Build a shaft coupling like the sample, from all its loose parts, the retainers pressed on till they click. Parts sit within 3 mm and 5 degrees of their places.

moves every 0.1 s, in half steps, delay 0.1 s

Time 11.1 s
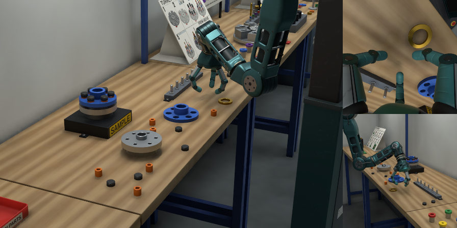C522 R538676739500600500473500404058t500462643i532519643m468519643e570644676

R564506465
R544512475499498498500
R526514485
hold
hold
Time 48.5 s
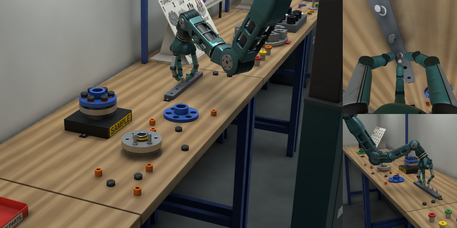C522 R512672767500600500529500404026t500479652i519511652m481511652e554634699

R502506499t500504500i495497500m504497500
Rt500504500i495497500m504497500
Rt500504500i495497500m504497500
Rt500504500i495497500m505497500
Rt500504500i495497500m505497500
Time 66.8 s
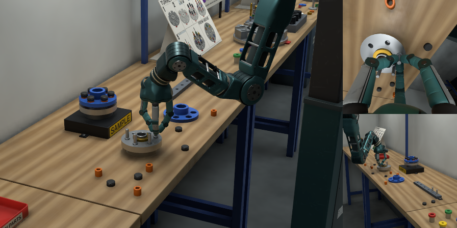C522 R490667635500600500583500445004t500488652i508505652m492505652e555641652

Rt500499500i501501500m499501500
R498500501t500499500i502501500m498501500
Rt500498500i502501500m498501500
R500498500t500494500i506504500m494504500
R500494500t500494500
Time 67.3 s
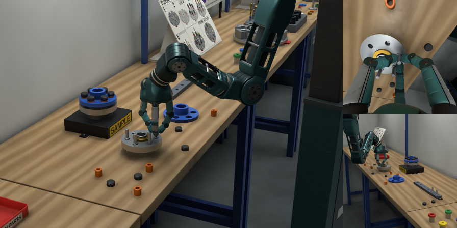C522 R489668635500600500583500445010t500485652i511506652m489506653e556641652

R500488500t500497500i505503500m495503500
R500480500
R501470502t500498500i503502500m497502500
R500456513500504500500
R498446531500508500500
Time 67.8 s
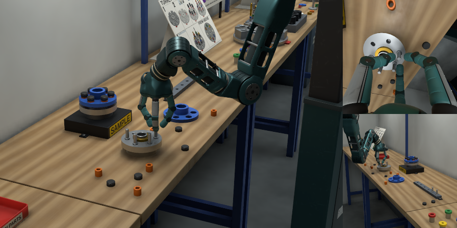C522 R490662635500600500583500445023t500480652i517510652m483510652e554641651

R500446560502510499500
R499454586502514499500
R499466600500516500500
R500474604500514500500
R503482605502514499500
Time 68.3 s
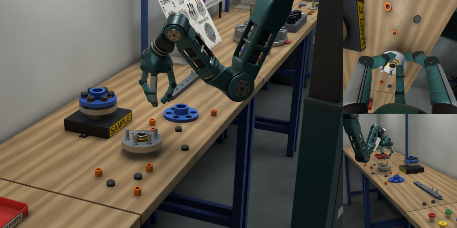C522 R489650655499600500576500435026t500478652i518511652m482511652e548639655

R504488606502516499500
R504494606500516500500
R505498608500514500500
R510500607502514499500
R511502606503514500500
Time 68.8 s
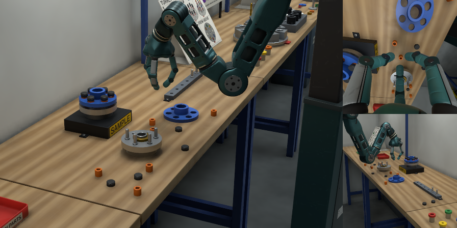C522 R491648683500600499567499426026t500478652i518511652m482511652e547639666

R513504605503516500500
R514506606502516499500
R514506606500514500500
R519508606501514502500
R523510605501516502500
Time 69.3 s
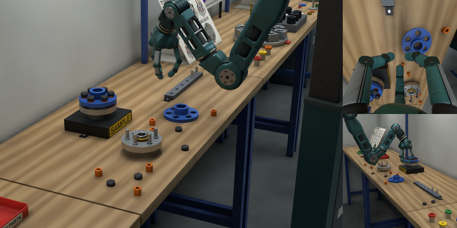C522 R495650711500600499556499417026t500478652i518511652m482511652e547638678

R526510603503516500500
R528512601503514500500
R528516601502514499500
R531516602500516500500
R533512602501516502500
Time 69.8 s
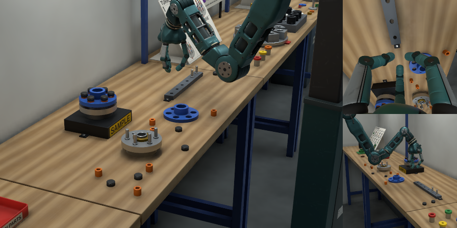C522 R502653739500600499544499410026t500478652i518511652m482511652e549636689

R536514603503514500500
R536516603503514500500
R537518600503516500500
R537520597503516500500
R537524597502514499500
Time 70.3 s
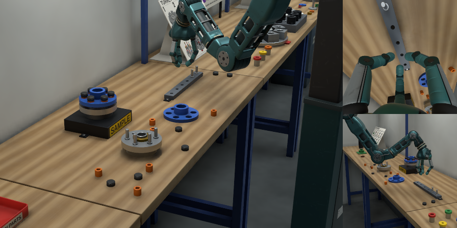C522 R512657766500600500531500405026t500478652i518511652m482511652e551632702

R539528593500514500500
R536532583501514502500
R529532566503514500500
R518528544503512500500
R508522524503510500500
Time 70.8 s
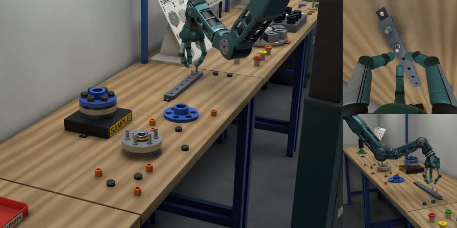C522 R521665787500600499518499402026t500478652i518511652m482511652e554626713

R504514509
hold
hold
R499500498
hold
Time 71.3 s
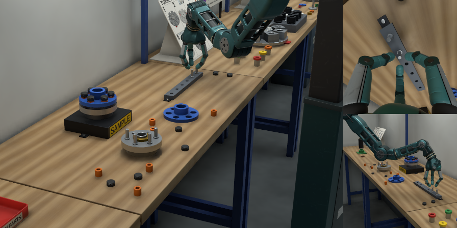C522 R522668789500600500515500401026t500478652i518511652m482511652e554625715

hold
hold
R497500500
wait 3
R500510500
R500520500
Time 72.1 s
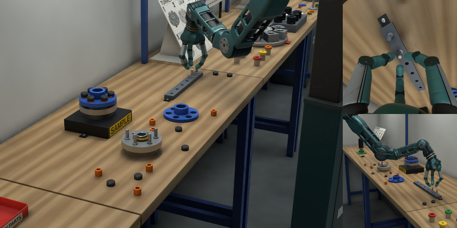C522 R521668789500600500515500401026t500478652i518511652m482511652e554625714

R502524499
R502522499t500502500i498499500m502499500
R500516500t500504500i496498500m504498500
R500508500t500504500
R500504500t500504500i496497500m504497500
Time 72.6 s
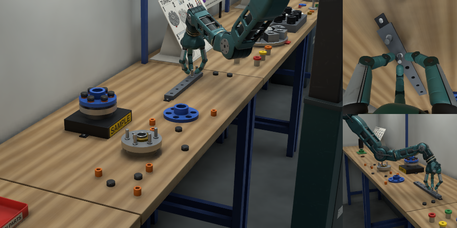C522 R521673789500600500515500401023t500480652i517510653m483510653e554626714

Rt500504500i496497500m505497500
R500500500t500504500i496497500
Rt500504500i495497500m505497500
Rt500504500i495497500m505497500
Rt500504500i495497500m505497500
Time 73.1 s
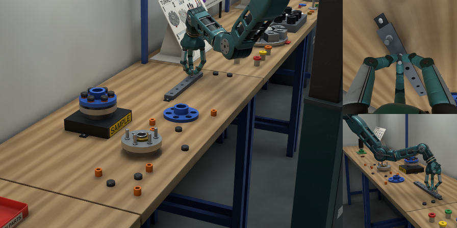C522 R522674789500600500515500401010t500486652i511507653m489506653e554626714

R500496500t500501500i498499499m502499499
R500492500t500505497i492495495m508496495
R500486500t500510494i486492490m514492490
R498480501t500513493i483490488m517490488
R498472501m516491489
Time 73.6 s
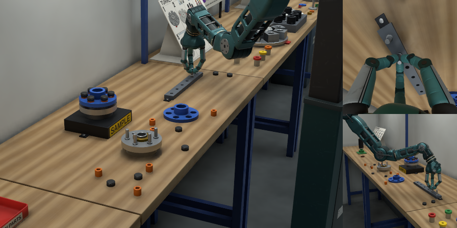C522 R522672789500600500515500401005t500488652i509505653m491505653e554626714

R498466501i484491490
R500476500m515491490
hold
hold
hold
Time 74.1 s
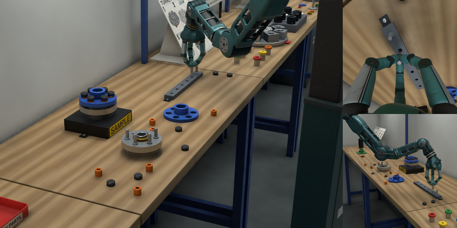C522 R521666789500600500515500401004t500488652i509505652m492505652e554625715

hold
R493488480500496500500
R486474458500492500500
R476472428500488500500
R470478405499486498500
R467484395499484498500
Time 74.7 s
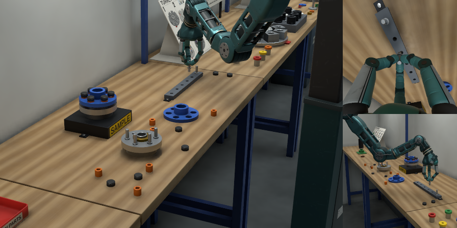C522 R518662779500600501522501402004t500488652i509505652m492505652e553628710

R467486395499484498500
R467488395497484500500
R465488396497484500500
R465490396498484501500
R466490393498484501500
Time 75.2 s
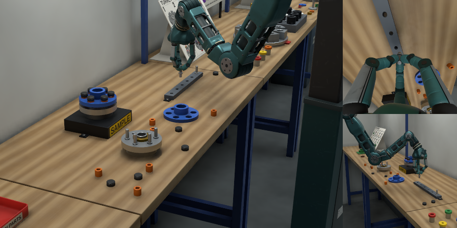C522 R509658751500600501536501407004t500488652i509505652m492505652e553636695

R464494395497484500500
R464494397499484498500
R467496398499484498500
R468494397497484500500
R468496397497484500500
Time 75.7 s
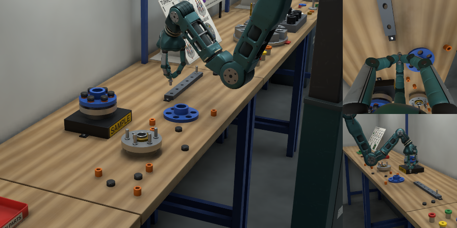C522 R499656723500600501549500413004t500488652i509505652m492505652e552639682

R464496397498484501500
R463500396500484500500i485490490m514491490
R464502395500484500500t500512493i485490490m514491490
R466504393497484500500i485490490m514491491
R465504396497484500500i485490490m514491491
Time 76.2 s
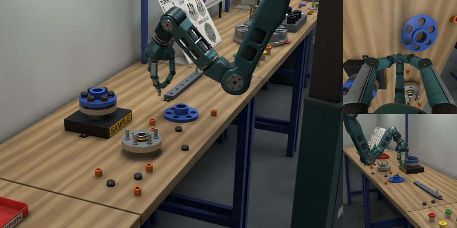C522 R490656695500600501562501421004t500488652i509505652m492505652e551640672

R465502396498484501500i485490490m514490491
R467502395498484501500i486490490m514490491
R467502395498484501500i486490490m514490491
R466502393500484500500i486490491m514490491
R466504393499484498500i486490491m514490491
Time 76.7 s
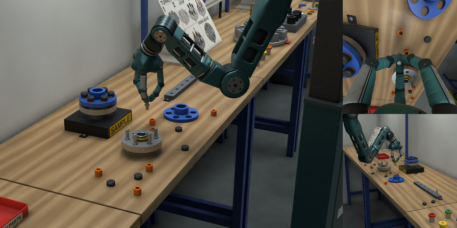C522 R481657667500600501573501431004t500488652i508505652m492505652e547639662

R467506395497484500500i486490491m514490491
R471512410498484501500i486490491m514490491
R476516428498486501500i486490491m514490491
R483518453498488501500i486490491m514490491
R491518474498492501500i486490490m514490490
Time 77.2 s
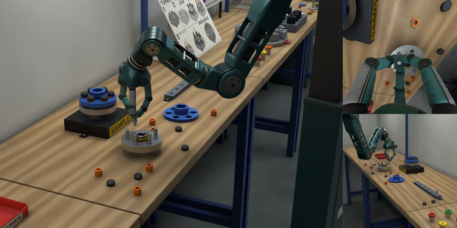C522 R473660644500600500581500442004t500488652i508505652m492505652e541636652

R496516491498496501500i486490490m514490490
R497512500i486490491m514490491
R498506501i486490491m514490491
Ri486490491m514490491
Ri486490491m514490491
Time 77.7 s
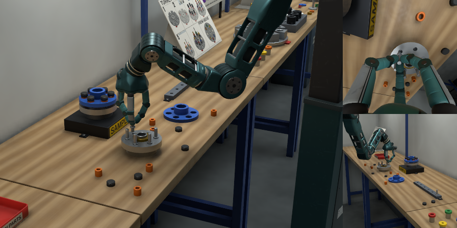C522 R472663642500600500583500444004t500488652i508505652m492505652e542636652

Ri486490491m514490491
Ri486489491m514490491
Ri486489490m514490490
R501500502i486489490m514490490
R504500502i486489490m513489490
Ri486489490m513490491
Ri486489490m513490491
Rt500513493i487489490m513489491
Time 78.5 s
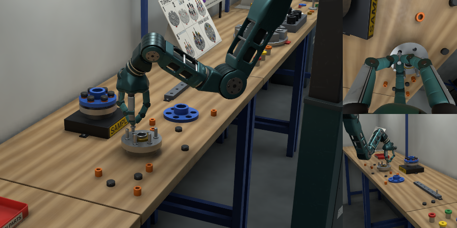C522 R472663642500600500583500444004t500488652i508505652m492505652e542636652

Ri487489490m513489491
R500502500i487489490m513489491
R501506502i487489491m513489491
R501508502i487489491m513489491
R501508502i487489491m513489491
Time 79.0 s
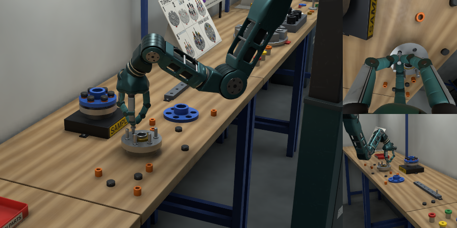C522 R472664642500600500583500444004t500488652i508505652m492505652e542636652

R500510500i487489490m513489491
R500512500i487489490m513489491
R500508500i487489490m513489491
Ri487489491m513489491
R500500500i487489491m513489491
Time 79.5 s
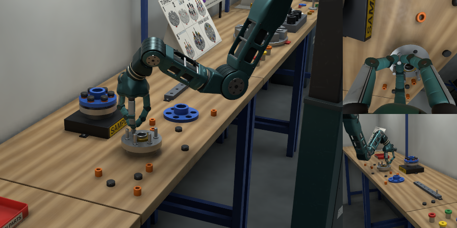C522 R473666642500600500583500444004t500488652i508505652m492505652e543637652

Ri487489491m513489491
Ri487489491m513489491
R500502500i487489491m513489491
R502508499i487489491m513489491
R502510499t500507497i493494496m507494496
R500508500t500499500i499500500m501500500
R500506500i501500500m499500500
R500502500t500498500i501501500m499501500
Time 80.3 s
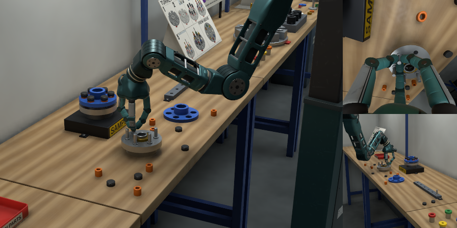C522 R473668642500600500583500444005t500487652i509505652m491505652e544637652

Ri502501499m498501499
R500500500t500498499i502501499m498501499
R500496500t500494500i506504500m493504500
R501492502t500495500
R501484502t500497501m495503501
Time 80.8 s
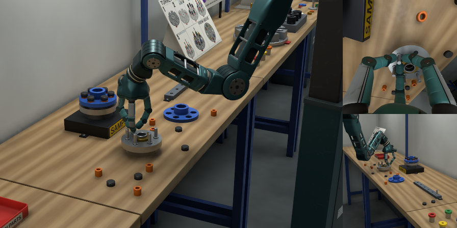C522 R473667642500600500583500444016t500482652i513508652m487508652e544637652

R500476500
R502462506500502500500t500498500i503502500m497502500
R507450520500506500500t500498500
R515446544500510500500m498501500
R526450573502512499500
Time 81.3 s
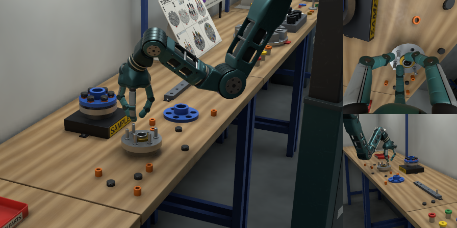C522 R474658645499600500581500442026t500479652i518510652m481511652e542636652

R533460595502514499500
R535472604499516498500
R536480605499516498500
R535486608502516499500
R535492608502516499500
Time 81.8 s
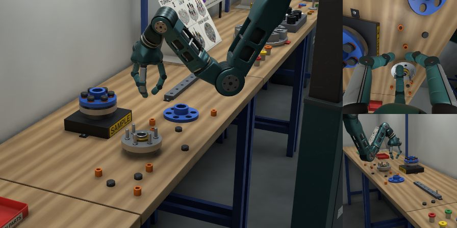C522 R483649670500600499573500431027t500479652i519511652m481511653e543637661

R534494609502516499500
R533498608502514499500
R533500608502514499500
R534500607502516499500
R536500605501516502500
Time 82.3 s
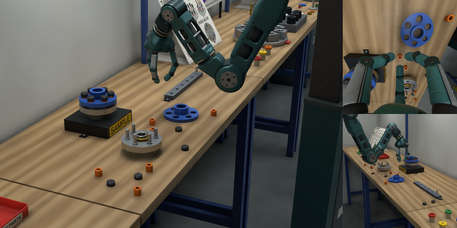C522 R492649699500600499562499422027t500479652i519511652m481511653e546639673

R536504605501516502500
R537508604502516499500
R537510604502516499500
R537512604502516499500
R537512604503516500500
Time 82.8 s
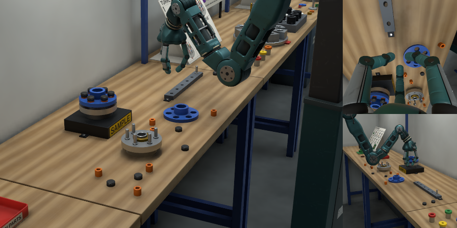C522 R502650727500600499550499413027t500479652i519511652m481511653e550638684

R536512605501516502500
R537514607500516500500
R538516609502516499500
R538516609503516500500
R534516607503514500500
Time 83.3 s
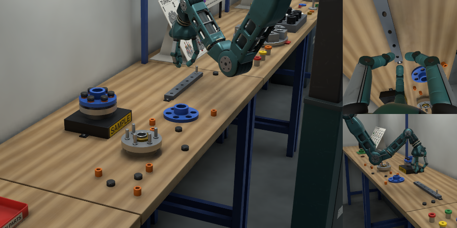C522 R512654756500600499537499407027t500479652i519511652m481511653e552635697

R531518606503514500500
R532520603503516500500
R532524603503516500500
R532526603503516500500
R530528597503516500500
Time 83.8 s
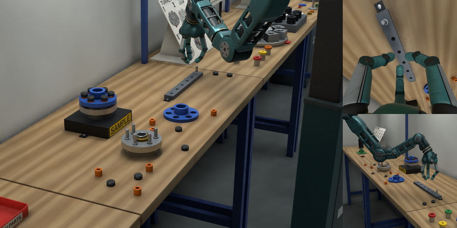C522 R521660784500600499523499403027t500479652i519511652m481511653e554628711

R526530583503516500500
R520528560502514499500
R512524536502510499500
R503518518503506500500
hold
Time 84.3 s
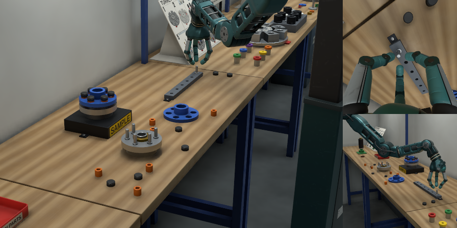C522 R527667800500600499512499401027t500479652i519511652m481511653e555618723

hold
hold
hold
R500500500
R500502500
R500510500
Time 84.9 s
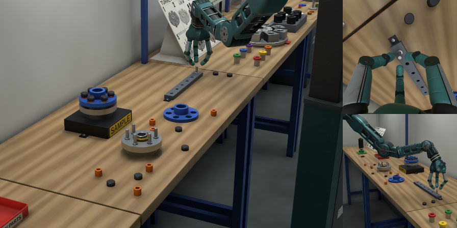C522 R527668801500600500511500401027t500479652i519511652m481511653e555618723

R502520499
R500524497
R500522497t500502500i498499500m502499500
R499516498t500505500i496498500m504497500
R498510501
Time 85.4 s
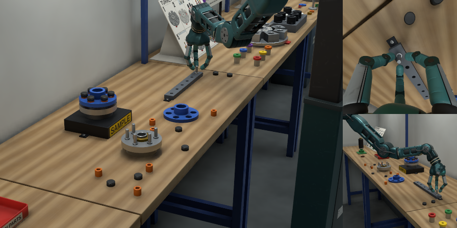C522 R527673800500600500511500401025t500479652i518510652m482511653e555619722

R498504501t500505500i496498500m505497500
Rt500505500i496498500m505497500
Ri496498500m505497500
Rt500505500i496497500m505497500
Rt500505500i496497500m505497500
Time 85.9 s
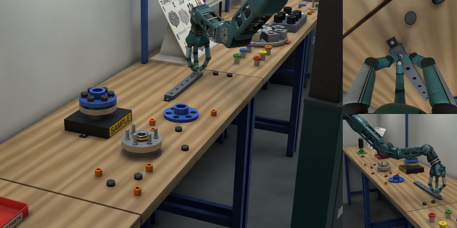C522 R527674801500600500511500401011t500487652i513507653m489507653e555619722

Rt500505500i495497500m505497500
R500496500t500502499i497498498m504498498
R502492499t500507496i491495494m510494493
R500484500t500511493i485491490m516491489
R500478500t500513492i484491489m517490488
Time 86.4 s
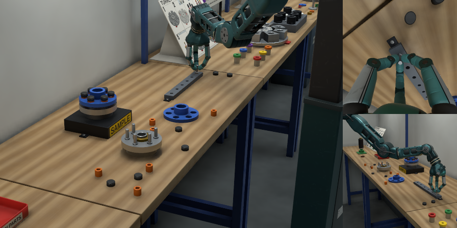C522 R527673801500600500511500401005t500489653i510506652m491505653e555619722

R498470501t500512493
R500466500
R500476500t500508496i489494494m511494493
hold
hold
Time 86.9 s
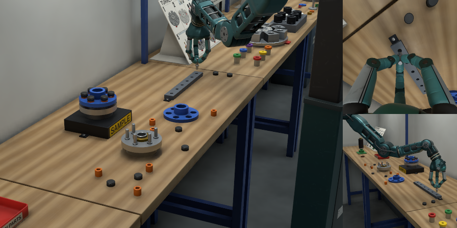C522 R527666801500600500511500401005t500490652i510506652m491505652e555618723

hold
R495486479500496500500
R487474452500492500500
R477472422500488500500
R472476401500484500500t500509495i488493493m513492492
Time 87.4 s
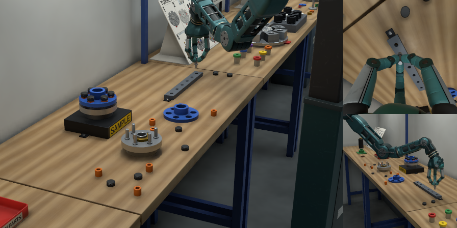C522 R525663794500600501515501401005t500490652i510506652m491505652e555621720

R469480391497484500500t500511494i486492491m515491491
R468484389497484500500t500512493i484491490m516491489
R468486389497482500500m516491490
R468488389497482500500t500512494
R467490388497484500500
